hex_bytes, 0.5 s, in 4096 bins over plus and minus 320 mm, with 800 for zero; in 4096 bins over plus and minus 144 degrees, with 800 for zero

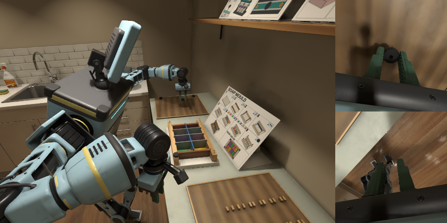R -51 474 328, 0 100 0, -38 0 -92, 22. L 94 580 1218, 1 100 0, -100 1 -1, 27. Base. Camera 674, -2 49 87, 100 4 0

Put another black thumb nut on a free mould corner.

800800800800800800CD3B0B78F7527FA8045C7FFF800800800
